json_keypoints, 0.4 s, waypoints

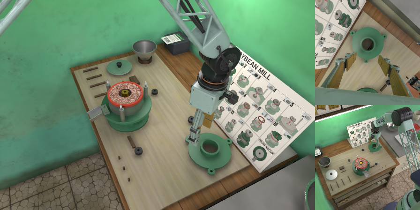R 857 -25 113, -2 1 -100, -89 -46 1, 92. Base. Camera 463 -462 835, 31 62 -72, 90 -44 0
{"arm": {"points": [859.3, -25.8, 233.1, 906.7, 1.2, 112.5, 807.8, -50.6, 113.8]}, "base": [0.0, 0.0, 0.000]}

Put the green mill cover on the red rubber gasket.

{"arm": {"points": [882.3, -63.6, 213.2, 931.9, -37.7, 93.2, 833.2, -90.1, 93.1]}, "base": [0.0, -0.7, 0.000]}
